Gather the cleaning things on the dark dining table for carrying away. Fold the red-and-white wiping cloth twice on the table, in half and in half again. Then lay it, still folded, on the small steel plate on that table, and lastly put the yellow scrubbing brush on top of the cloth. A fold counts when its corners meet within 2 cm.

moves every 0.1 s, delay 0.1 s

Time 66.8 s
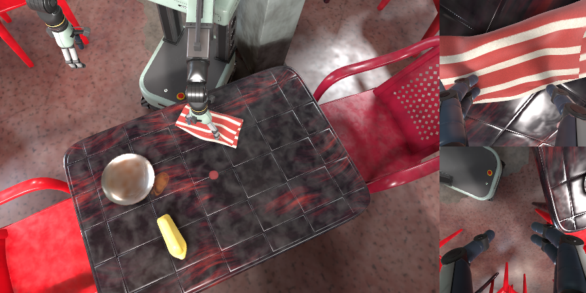C571 R385724414500600500508500400060t500461646i512538647m488538647e391668437 L491778369505600492580491441113t500566646i512435646m488436647e489712398

L500493500
L503486499499499499500
L506483500500497500500i500499500
L512487499502492501500m500501500
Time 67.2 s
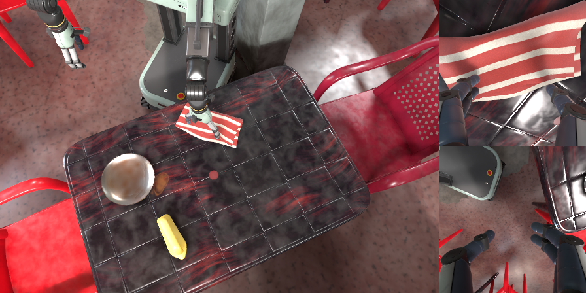C571 R385724414500600500508500400060t500461646i512538647m488538647e391668437 L492774369505599491581491442113t500566646i512437647m488434647e489709399

L517493498504486503500
L521499498505483504500i500498500
L522501498505482504500
L518505498504487503500
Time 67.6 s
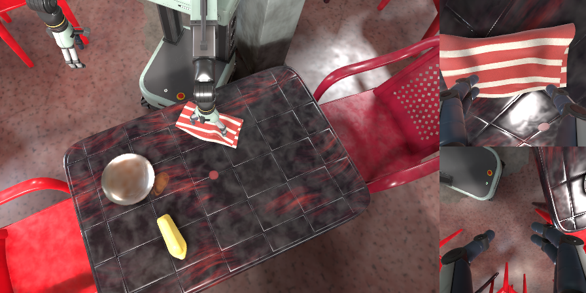C571 R385724414500600500508500400060t500461646i512538647m488538647e391668437 L498773368503600496590496456113t500566646i512435647m488435647e494707396

L512508499502492501500
L507512500501496500500
L503514500
L501513500
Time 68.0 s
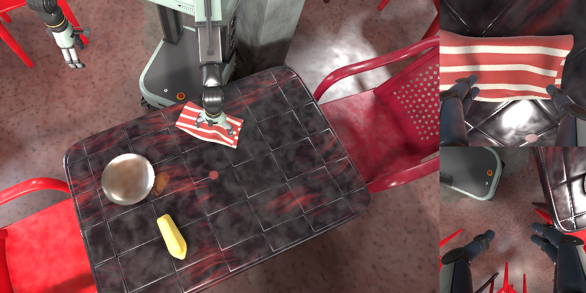C571 R385724414500600500508500400060t500461646i512538647m488538647e391668437 L502777368501600500594499466114t500566646i512435647m488435647e500711393

L500510500
hold
hold
Li500501500
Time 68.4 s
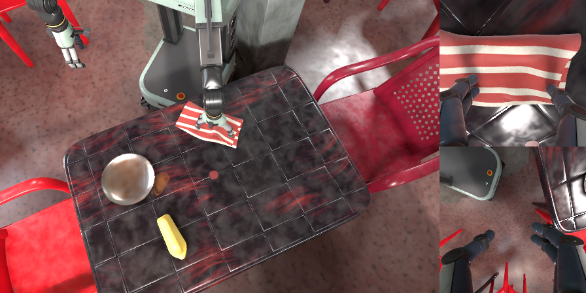C571 R385724414500600500508500400060t500461646i512538647m488538647e391668437 L502780368501600500594499466114t500566646i512434647m488435647e500713392

Li500501499
Lt500501500
hold
L500503500
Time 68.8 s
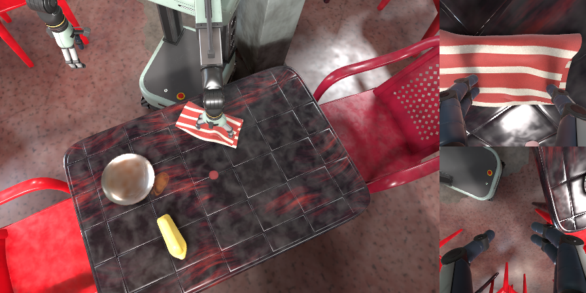C571 R385724414500600500508500400060t500461646i512538647m488538647e391668437 L502780368500600500594499466114t500566646i512435646m488435647e500713393

L500504500501501500500
hold
L499504500i500500501
L499505500t500499500
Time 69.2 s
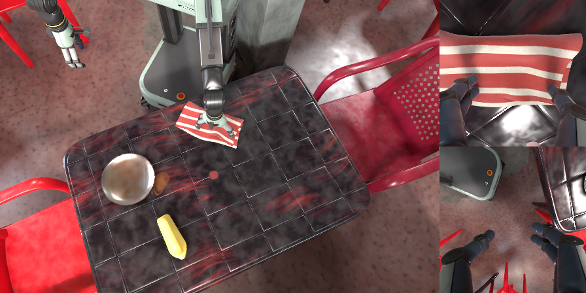C571 R385724414500600500508500400060t500461646i512538647m488538647e391668437 L502780368500600500594500465115t500567645i512435646m488435646e500713392

Lt500502500i500498501m500498500
L501505500
Lt500504500i500496500m500496500
L503505499t500504500i500496500m500496500
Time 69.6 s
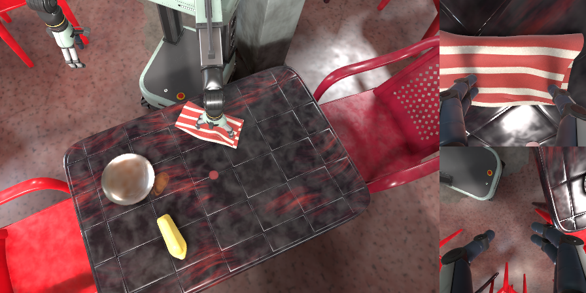C571 R385724414500600500508500400060t500461646i512538647m488538647e391668437 L502780368500600500594500465119t500568645i512432647m488433646e500713392

L503505499t500506500i500495500m500494500
L503505499500500500500t500506499i500496500m500494500
L503505499t500509498i500494499m500493499
L503505499t500508498i500495499
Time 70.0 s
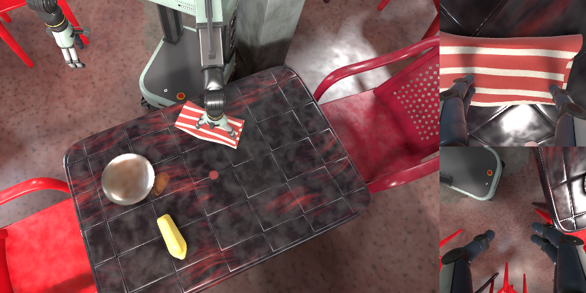C571 R385724414500600500508500400060t500461646i512538647m488538647e391668437 L503780368500600500594500465126t500572646i512427647m488426647e501713392

L503505499t500508498i500495499m500496499
Lt500507497
Lm500498500
L495505499500502501500i500499500
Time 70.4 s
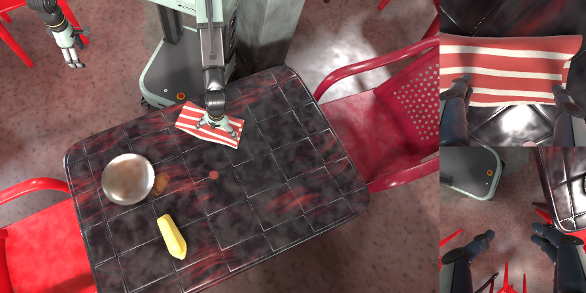C571 R385724414500600500508500400060t500461646i512538647m488538647e391668437 L504780367500600500594500465126t500578644i512423646m488422646e502713391

L487504499500505500500i500501501m500501501
L478504499500508499500t500500501m500502501
L472504499500511499500t500499501i500502500m500502500
L469505499500512499500t500498501i500502500m500503500
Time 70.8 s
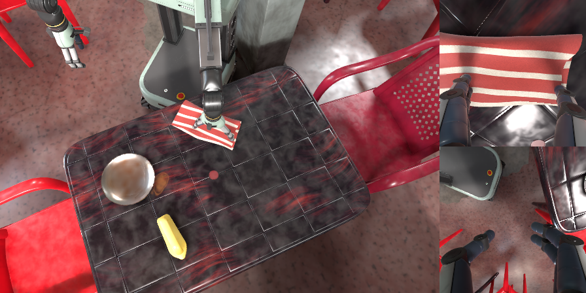C571 R385724414500600500508500400060t500461646i512538647m488538647e391668437 L498780367499600501590501457126t500580644i512424647m488424647e497713391

L467505498499512499500t500497501
L467505499499512499500t500496502i500502500
L467505499499511499500t500495503m500502501
L467505500500511499500t500494503
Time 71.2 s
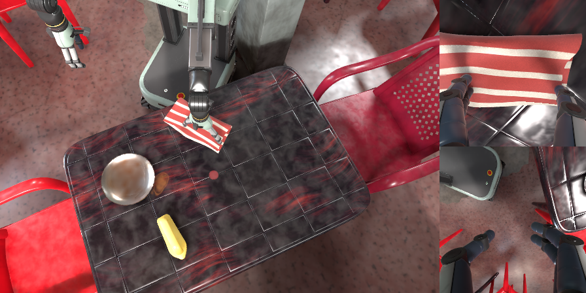C571 R385724414500600500508500400060t500461646i512538647m488538647e391668437 L487780366500600500583501445126t500580644i512425646m488425646e488713390

L467505500500511499500t500493503m500503501
R500500499 L467505500500512500500t500493503
L467505500500512500500t500493503i500502501m500503501
L467506501500511500500t500493502
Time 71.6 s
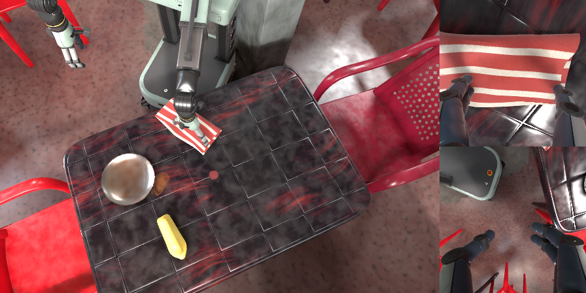C571 R385724414500600500508500400060t500461646i512538647m488538647e391668437 L476780366500600500575500434126t500578645i512426646m488426646e479713390

L468505501500511500500t500492503
L472505501500509500500m500502502
L477505501500508500500i500501501
L486506501
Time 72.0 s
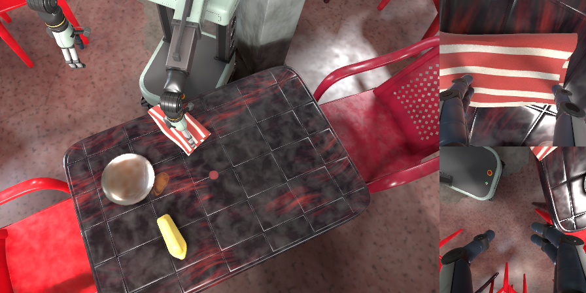C571 R385724414500600500508500400060t500461646i512538647m488538647e391668437 L466780366500600500566500425126t500575645i512426646m488425647e471713390

L493506501t500494502
hold
hold
Lm500504501
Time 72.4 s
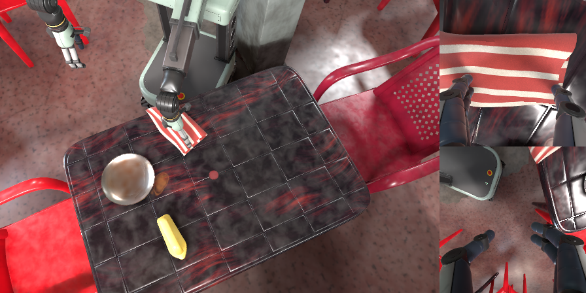C571 R385724414500600500508500400060t500461646i512538647m488538647e391668437 L465780366500600500565500424126t500575645i512426647m488425647e470713390

hold
R499500500500501500500 L498505501t500492501i500507500m500508500
R494500503500502500500 L498499504498500499500t500487500i500512500m500513500
R486500506500503500500 L498491508496499497500i500513500m500513500
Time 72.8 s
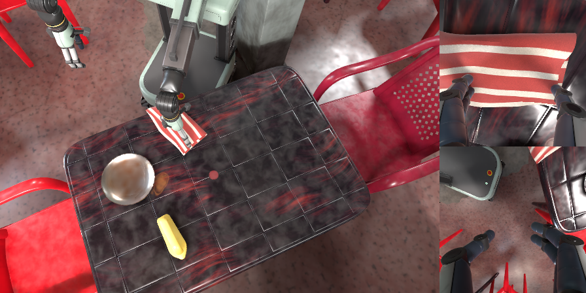C571 R385724414500600500507500400060t500461646i512538647m488538647e391668438 L464780367500600500565500424122t500570645i512431646m488430646e469713391

R477499510500504500500 L497480514495499496500t500489500i500513500m500513500
R472499514500505500500 L494472519493499494500t500493500i500512500m500513500
R471499515500505500500 L491472521491499492500t500495500i500512500m500513500
R473499513500505500500 L487478522488499490500t500496500i500513500m500513500
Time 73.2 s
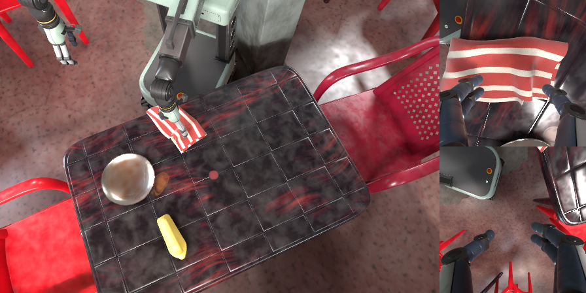C571 R376724419500600500501500400060t500461646i512538647m488538647e384668442 L463772373507599491566489425093t500558646i512447646m488448646e465707401

R475499512500505500500 L483484522486500488500t500495500i500513500m500512500
R475500512500506500500 L480486523484500486500t500492499i500505500m500506500
R473500514500506500500 L478487525484500485500t500491499i500505500m500505500
R472500514500506500500 L476486526483500485500t500490500
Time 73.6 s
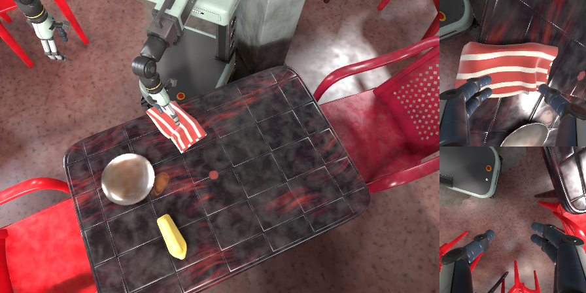C571 R367724423501600500495500400060t500461646i512538647m488538647e378668444 L457767379521595475563467429077t500551645i512457646m488457646e457705414

R472499514500506501500 L475486526483500485500t500501500i500502500
R474499513500506501500 L476487525483500485500t500502500i500502500m500502500
R477499511500505501500 L476490525483500485500t500496500i500501500m500500501
R480500509500504500500 L477492525483500485500
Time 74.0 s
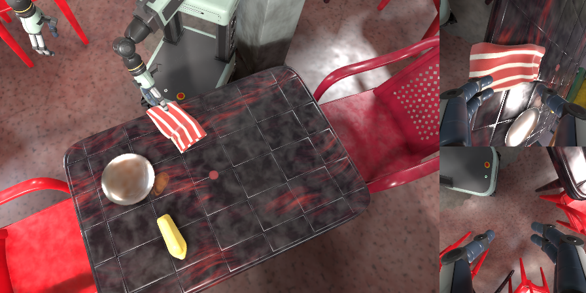C571 R356724428500600500487500401060t500461646i512538647m488538647e369668449 L448761390541579454552439441070t500547645i512460646m488460646e439707436

R485500507 L478494526484500485500
R488500506500502500500 L479495526484500486500t500499500i500501500m500502499
R491499504 L479496526484500486500t500499500i500499500m500500499
R492499504500502500500 L479497525483500485500t500499500
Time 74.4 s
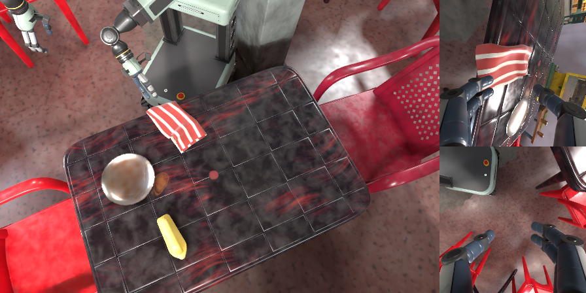C571 R351724430500600500484500401060t500461646i512538647m488538647e364668451 L440759399553559439539419456065t500543645i512460646m488461646e427715449

R493499503 L479498524483500485500m500499500
R493500503500502500500 L480498523484500485500
R494500503 L483498519486500488500
R495499502 L487499515489499490500
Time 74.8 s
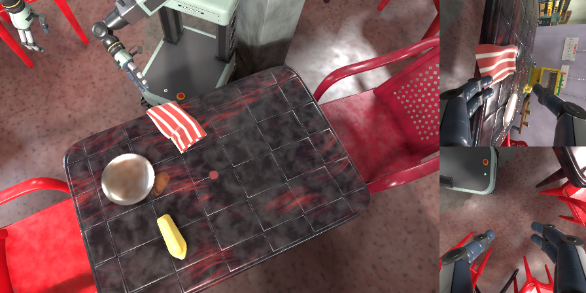C571 R349724432501600500482500402060t500461646i512538647m488538647e362668452 L433757407562534429523406474066t500542645i512459646m488460646e416726460

L492500509
R499499500
hold
L501499499500500500500
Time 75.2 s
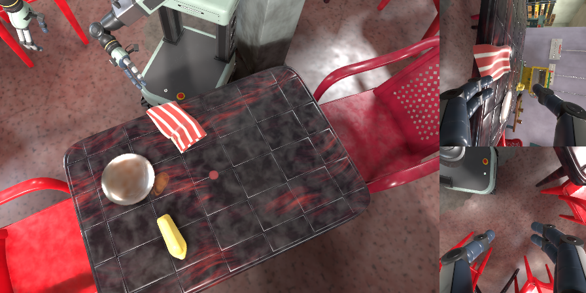C571 R348724432501600500482500402060t500461646i512538647m488538647e362668452 L431757409564528428518404479066t500542645i512459646m488460646e413730462

hold
R501500500
R501504500e501504499 L500504500e500505500
R501510500e501511499 L500511500e500512500
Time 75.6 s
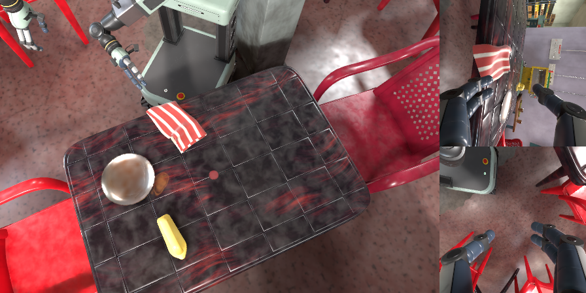C571 R348724432500600500482500402060t500461646i512538647m488538647e362668452 L431757409564528428518404479066t500542645i512459646m488460646e413730462

R500518500e500519499 L500519500e500520501
R500526500e500526499 L500526500e500526500
R500525499e500525499 L500525500e500525500
R500522499e501523499 L500522500e500523500
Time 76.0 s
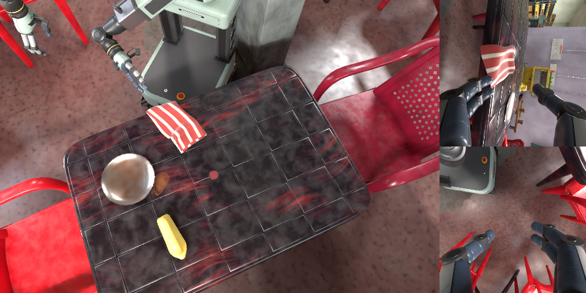C571 R348733432500600500482500402060t500461646i512538647m488538647e362677452 L431766409564527428518404479066t500542645i512459646m488460646e413738462

R501522500e501523499 L501522500e501523500
R501524500e501525500 L501524500e501524500
R500522500e501523500 L500522499e500523500
R500522500e500523499 L500523499e500524500
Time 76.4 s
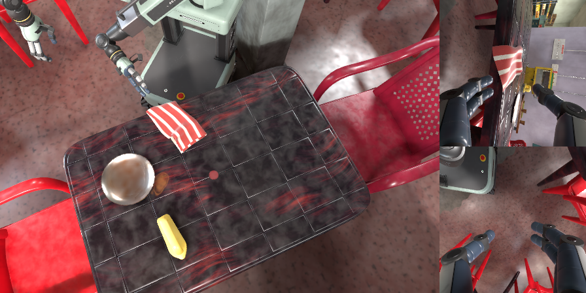C571 R348741432500600500482500402060t500461646i512538647m488538647e362685452 L431775409564528428518404479066t500542645i512459646m488460646e413747462

R500521500e500522499 L500521500e500522500
R500520500e501521499 L500520500e500521500
R500519500e500520499 L500519500e500521501
R500515500e500517499 L500515500e501518500
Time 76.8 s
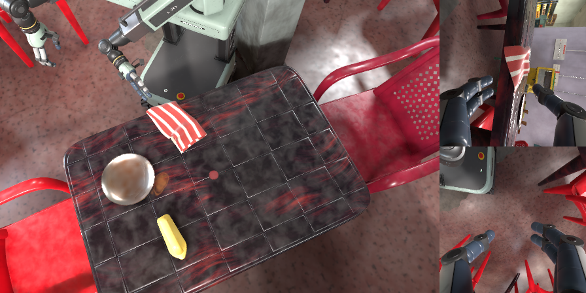C571 R348749432500600500482500402060t500461646i512538647m488538647e362693452 L431782409564528428518404479066t500542645i512459646m488460646e413755462

L501508500
hold
hold
hold
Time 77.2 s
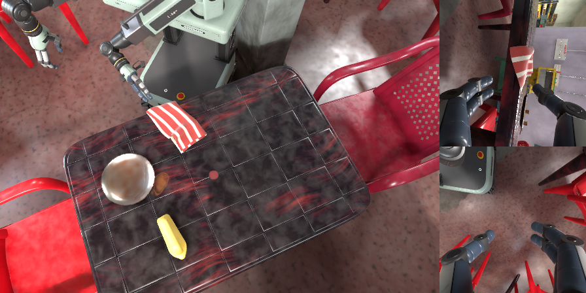C571 R348751432501600500482500402060t500461646i512538647m488538647e362696452 L431784409564528428518404479066t500542645i512459646m488460646e413757462

hold
hold
hold
L502500499
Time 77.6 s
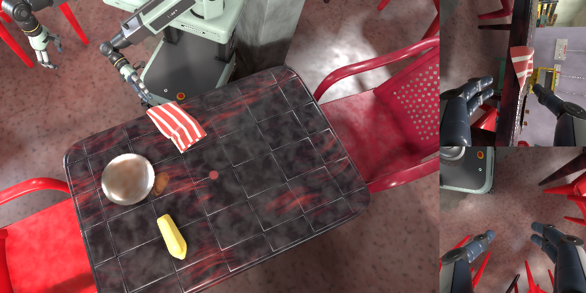C571 R348751432501600500482500402060t500461646i512538647m488538647e362696452 L431785409564528428518404479066t500542645i512459646m488460646e413757462

L504499498500501500500
L506499497
L507499497
L507500497
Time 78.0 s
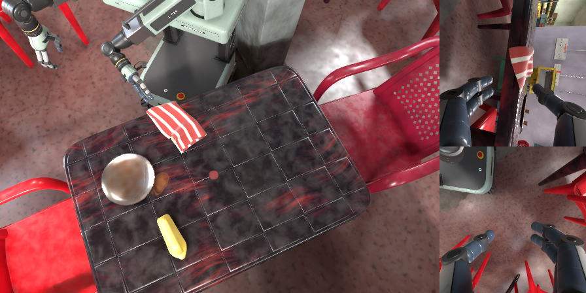C571 R348751432501600500482500402060t500461646i512538647m488538647e362696452 L433784408563528428518404479066t500542645i512459646m488460646e415757462

L506500497
L506500497500501500500
L507499497
L507499497
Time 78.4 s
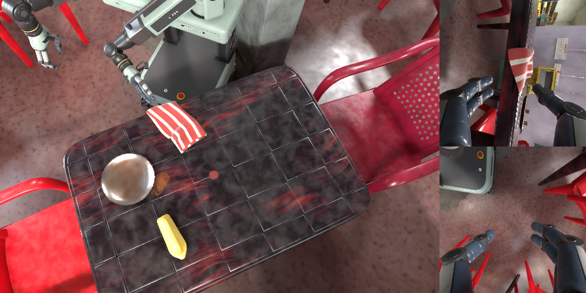C571 R348751432501600500482500402060t500461646i512538647m488538647e362696452 L435785407563527427518404479066t500542645i512459646m488460646e417757461

L506499497
L506499497
L506499497
L507499497500501500500
